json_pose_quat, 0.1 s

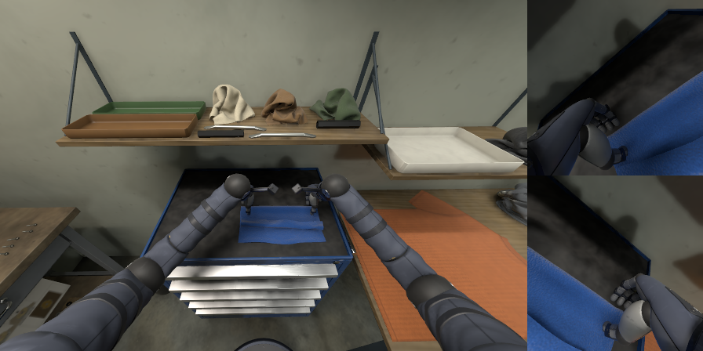R 574 -185 982, -8 0 -100, 100 0 -8, 37, tips 15 21 124, 21 73 125, 4 73 125, -13 73 122, -28 75 109. L 574 58 983, -7 0 -100, -100 0 7, 37, tips 15 -20 124, 21 -72 125, 4 -72 126, -12 -73 122, -28 -75 109. Base. Head 0 41. Camera 134 0 1534, 75 0 -66, 0 -100 0
{"right": {"position": [0.574, -0.185, 0.982], "rotation": [0.026, -0.706, -0.707, 0.028], "gripper": 0.037, "thumb": [0.015, 0.021, 0.124], "index": [0.021, 0.073, 0.125], "middle": [0.004, 0.073, 0.125], "ring": [-0.013, 0.073, 0.122], "little": [-0.028, 0.075, 0.109]}, "left": {"position": [0.574, 0.058, 0.983], "rotation": [0.027, 0.707, -0.706, -0.024], "gripper": 0.037, "thumb": [0.015, -0.020, 0.124], "index": [0.021, -0.072, 0.125], "middle": [0.004, -0.072, 0.126], "ring": [-0.012, -0.073, 0.122], "little": [-0.028, -0.075, 0.109]}, "base": [0.000, 0.000, 0.000], "head": [0.001, 0.722]}

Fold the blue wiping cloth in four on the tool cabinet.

{"right": {"position": [0.574, -0.186, 0.979], "middle": [0.004, 0.072, 0.125]}, "left": {"position": [0.573, 0.058, 0.980], "middle": [0.004, -0.073, 0.125], "ring": [-0.012, -0.074, 0.122]}}
